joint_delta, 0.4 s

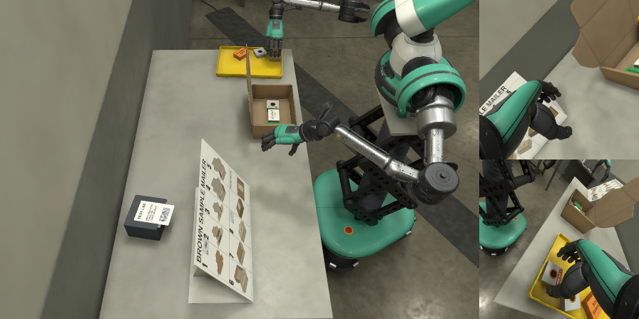R joints 37 60 -20 67 98 -98 -93, 446 -449 56, 0 0 -100, 5 100 0, 66, tips 15 7 124, 21 87 126, 4 87 125, -13 88 121, -27 89 109. L joints 35 79 -28 124 66 -53 24, 488 262 175, 18 -7 -98, -92 34 -19, 69, tips 14 -5 124, 21 -89 125, 4 -89 125, -12 -90 122, -28 -91 108. Torso joints 292. Base. Camera 618 1160 1208, 0 -63 -77, -100 0 0

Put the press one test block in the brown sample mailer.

R510465477447471502436487t500507500i500494500m500492500r500491500l500491500 L499502500501501501501501t500500500i500500500m500500500r500500500l500500500 B500500500
